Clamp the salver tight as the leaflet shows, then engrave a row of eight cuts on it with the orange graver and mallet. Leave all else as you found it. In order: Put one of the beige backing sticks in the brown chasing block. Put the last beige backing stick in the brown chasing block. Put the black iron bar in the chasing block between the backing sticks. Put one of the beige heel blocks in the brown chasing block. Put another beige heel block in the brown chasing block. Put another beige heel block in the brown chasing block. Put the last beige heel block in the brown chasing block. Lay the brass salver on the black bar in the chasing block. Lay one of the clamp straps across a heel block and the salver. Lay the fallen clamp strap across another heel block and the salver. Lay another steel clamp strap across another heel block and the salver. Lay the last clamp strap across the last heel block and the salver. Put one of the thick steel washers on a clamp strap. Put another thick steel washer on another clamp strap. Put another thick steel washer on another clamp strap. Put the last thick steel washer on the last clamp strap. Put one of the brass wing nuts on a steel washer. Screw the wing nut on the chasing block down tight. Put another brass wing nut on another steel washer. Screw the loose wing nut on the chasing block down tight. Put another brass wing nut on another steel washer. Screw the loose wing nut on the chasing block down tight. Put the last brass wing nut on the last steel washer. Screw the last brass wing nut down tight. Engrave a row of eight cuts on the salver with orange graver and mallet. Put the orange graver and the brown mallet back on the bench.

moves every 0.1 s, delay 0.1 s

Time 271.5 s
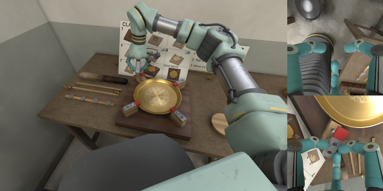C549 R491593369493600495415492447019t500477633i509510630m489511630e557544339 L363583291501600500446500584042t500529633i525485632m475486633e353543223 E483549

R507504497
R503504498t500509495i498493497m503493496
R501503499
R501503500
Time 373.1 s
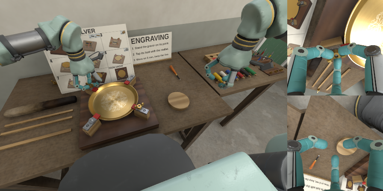C549 R572581337499600500406499465036t500474632i523513633m478513632e624545295 L434597348500600501592501461014t500516632i507492628m481496633e393534290 E483549

L499499493499548500500
L498499493499538499500
L496499493500527499500i493508491
Li500501501m530509479
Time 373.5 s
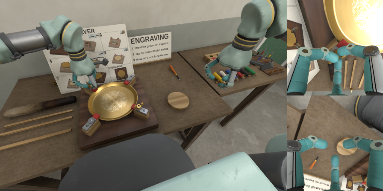C549 R572581337499600500406499465036t500474632i523513633m478513632e624545296 L435597348499600500565501424008t500513631i499500619m479496633e393532290 E483549

hold
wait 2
Lt500489491m529510480
Lt500495495i505497504m524507485
Lt500505498i514492508m511500494
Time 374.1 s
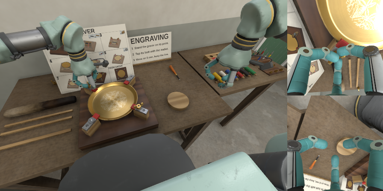C549 R572581337499600500406499465036t500474632i523513633m478513632e623545296 L435597348498600500561501421008t500513632i501500622m478496634e393532290 E483549

Lt500512502i520488510m500494499
Lt500513502i517490507m498492499
L494498493t500514503i511494504m498491499
Lt500513503m499493500
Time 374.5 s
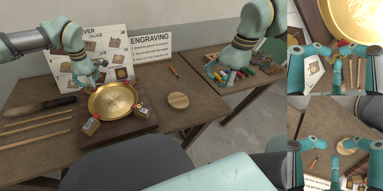C549 R572581337499600500406499465036t500474632i523513633m478513632e624545295 L435597348499600501561501420028t500519631i519489631m478490632e393532289 E483549

Lt500513503m500497500
Lt500512503
Lt500511502m501501500
Lt500499499
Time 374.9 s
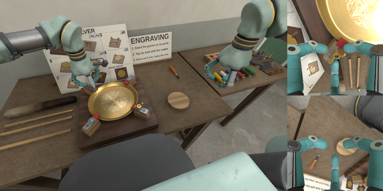C549 R572580337499600500406500465036t500474632i523513633m478513632e624545296 L434597347499600500560500420040t500532634i522487632m477486632e393532289 E483549

Lt500494498
Lt500493499
hold
L499497498500499500500
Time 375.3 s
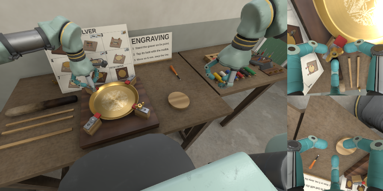C549 R572581338499600500406499465036t500474632i523513633m478513632e624545296 L435597348500600500560500420036t500527633i522487632m478487632e393533290 E483549

L498491498500490500500
L498485498500480500500t500499500
L498479498500471500500
L494476495501465500500
